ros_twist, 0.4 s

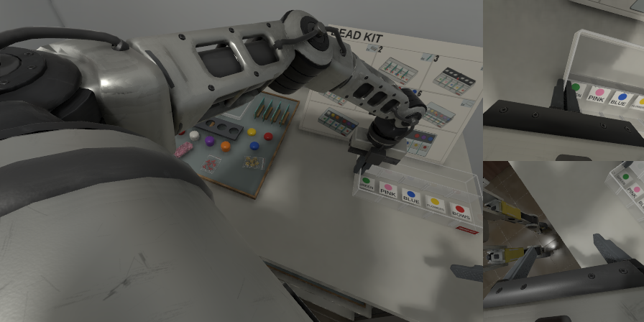R 350 -111 943, -4 50 -86, 100 8 0, 110. L 565 129 832, 0 0 -100, 47 -88 0, 3. Base. Head 50 53. Camera 88 57 1343, 39 46 -80, 77 -64 0

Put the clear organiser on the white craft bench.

right_twist: {linear: {x: 0.000, y: 0.000, z: 0.000}, angular: {x: 0.00, y: 0.00, z: 0.00}}
right_gripper: {position: 0.110}
left_twist: {linear: {x: -0.009, y: 0.008, z: 0.103}, angular: {x: 0.00, y: 0.00, z: 0.00}}
left_gripper: {position: 0.000}
cmd_vel: {linear: {x: 0.000, y: 0.000}, angular: {z: 0.000}}
head: {pan: 0.00, tilt: 0.00}
